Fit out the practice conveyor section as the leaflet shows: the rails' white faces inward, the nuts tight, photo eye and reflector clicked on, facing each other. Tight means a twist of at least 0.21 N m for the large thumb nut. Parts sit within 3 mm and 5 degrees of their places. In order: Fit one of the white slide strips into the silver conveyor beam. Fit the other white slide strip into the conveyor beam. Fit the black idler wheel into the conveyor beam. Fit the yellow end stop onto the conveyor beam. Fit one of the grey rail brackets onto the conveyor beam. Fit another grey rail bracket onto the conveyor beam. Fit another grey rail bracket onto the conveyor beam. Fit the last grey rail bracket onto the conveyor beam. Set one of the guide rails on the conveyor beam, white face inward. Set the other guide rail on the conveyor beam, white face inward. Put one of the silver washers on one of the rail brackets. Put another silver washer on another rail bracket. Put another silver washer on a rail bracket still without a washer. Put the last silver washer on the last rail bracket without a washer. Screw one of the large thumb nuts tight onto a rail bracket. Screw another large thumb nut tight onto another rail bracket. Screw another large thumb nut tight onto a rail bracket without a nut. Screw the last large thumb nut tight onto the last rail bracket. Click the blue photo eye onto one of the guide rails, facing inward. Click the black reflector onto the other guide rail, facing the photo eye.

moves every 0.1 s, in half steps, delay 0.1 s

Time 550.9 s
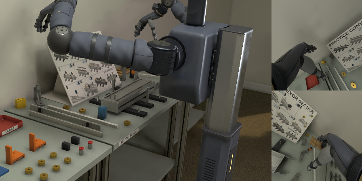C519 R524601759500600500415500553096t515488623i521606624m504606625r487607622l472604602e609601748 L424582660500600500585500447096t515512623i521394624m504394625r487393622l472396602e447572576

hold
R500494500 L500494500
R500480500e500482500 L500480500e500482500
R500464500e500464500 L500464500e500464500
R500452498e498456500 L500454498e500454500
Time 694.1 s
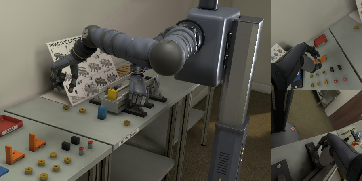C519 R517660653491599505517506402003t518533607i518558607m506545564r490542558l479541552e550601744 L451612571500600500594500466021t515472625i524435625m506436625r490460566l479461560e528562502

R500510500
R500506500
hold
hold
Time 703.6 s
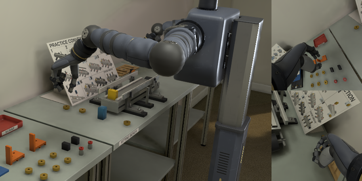C519 R517644771501600503402502478003t518533606i519558608m506544567r490542560l478540554e614575764 L451612571500600500594500466021t515472625i524435625m506436625r490460566l479461560e528562502

R538486407502432498500
R538486407502432498500r500500499l500500499
R536486407500432500500t500504498i500495498m500500499
R538486407500432500500
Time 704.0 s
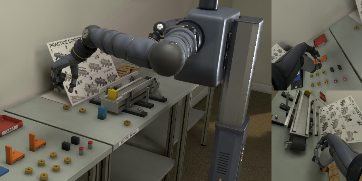C519 R524641754500600506421504439003t518533607i519558608m506545565r490542558l479541553e618573763 L451612571500600500594500466021t515472625i524435625m506436625r490460566l479461560e528562502

R538486407502434500500
R538486407502436500500
R538488405500436500500e482502506
R540492403500438500500e476506505
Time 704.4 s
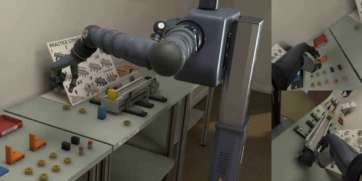C519 R534638731496600507465505407003t517533607i518558608m506545565r490542558l478541552e617573763 L451612571500600500594500466021t515472625i524435625m506436625r490460566l479461560e528562502

R540498401500442502500e470510505
R542514401500450502500
R538532407500458500500
R530556429500468500500t500502499i501496498
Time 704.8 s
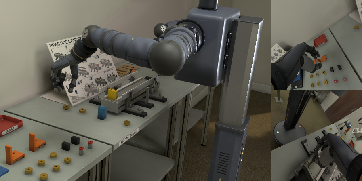C519 R541638712492600506501506400003t517533607i518558608m506545565r490542558l478541552e612575764 L451612571500600500594500466021t515472625i524435625m506436625r490460566l479461560e528562502

R519568454500480500500m500500502r500500501l501500501
R510562478
R504548492498498500500t500503499
R502526500t500504498
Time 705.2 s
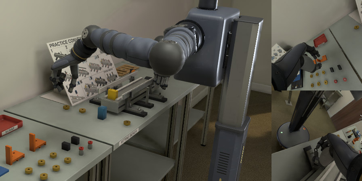C519 R546651701492600505517507402003t517533607i519558608m506544566r490542559l479541553e605583765 L451612571500600500594500466021t515472625i524435625m506436625r490460566l479461560e528562502

R500508500t500503499
Rt500503498
hold
hold
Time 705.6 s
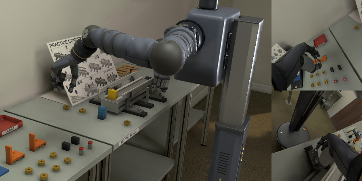C519 R546655701492600505517506402003t517533607i519558608m506545567r490542559l479541553e605584764 L451612571500600500594500466021t515472625i524435625m506436625r490460566l479461560e528562502

R494504504500500502500
R488510506
R488512504
R492510502
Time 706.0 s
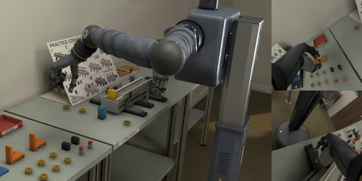C519 R544656701491599504517506402003t517533607i519558608m506545567r490542559l479541553e604584764 L451612571500600500594500466021t515472625i524435625m506436625r490460566l479461560e528562502

R496506502
hold
hold
R500500500
R500502500502500500500
